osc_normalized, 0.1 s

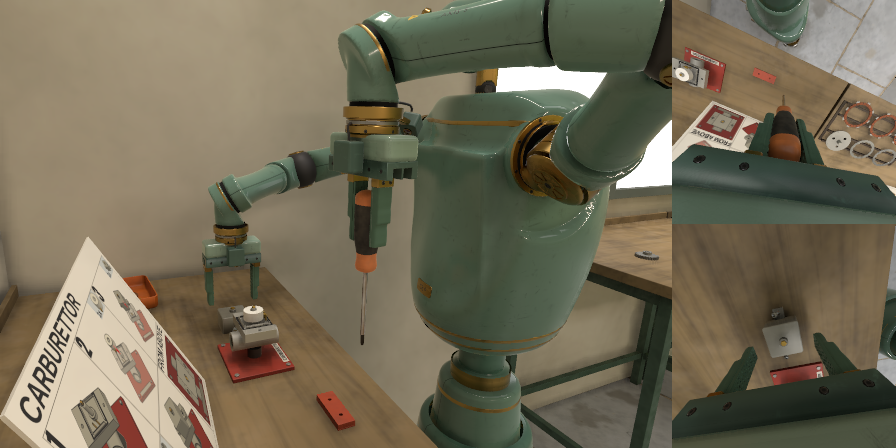R 518 -138 69, 0 1 -100, -98 -18 0, 80. L 369 264 302, 0 0 -100, -34 94 0, 29. Base. Camera 554 780 444, -26 -94 -23, -96 26 3

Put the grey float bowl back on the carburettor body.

[0.002, 0.006, -0.031, 0.000, 0.000, 0.000, -0.45, 0.000, 0.000, 0.000, 0.000, 0.000, 0.000, 1.00, 0.000, 0.000, 0.000]
